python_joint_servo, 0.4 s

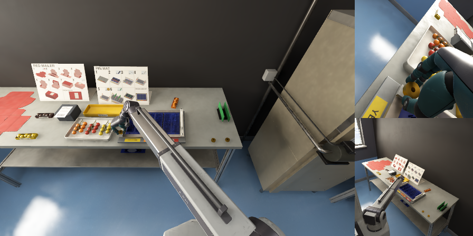R joints -36 84 268 33 -65 -64, 633 551 78, 0 0 -100, -3 100 0, 20, tips 15 28 121, 24 63 123, 6 65 122, -8 29 72, -17 28 65. Torso joints 701. Base. Head 1 46. Camera 34 175 832, 70 2 -72, 3 -100 0
arm.servo_j([-0.630, 1.473, 0.268, 0.579, -1.140, -1.124])
arm.gripper.move(0.020)
arm.move_thumb(0.015, 0.028, 0.121)
arm.move_index(0.024, 0.063, 0.123)
arm.move_middle(0.006, 0.065, 0.122)
arm.move_ring(-0.008, 0.029, 0.072)
arm.move_little(-0.017, 0.028, 0.065)
torso.move(0.701)
base.move(0.000, 0.000, 0.000)
head.move(0.025, 0.800)

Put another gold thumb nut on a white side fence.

arm.servo_j([-0.630, 1.476, 0.269, 0.576, -1.143, -1.121])
arm.gripper.move(0.006)
arm.move_thumb(0.017, 0.048, 0.114)
arm.move_index(0.022, 0.052, 0.120)
arm.move_middle(0.006, 0.055, 0.118)
arm.move_ring(-0.008, 0.029, 0.069)
arm.move_little(-0.015, 0.029, 0.067)
head.move(0.027, 0.800)
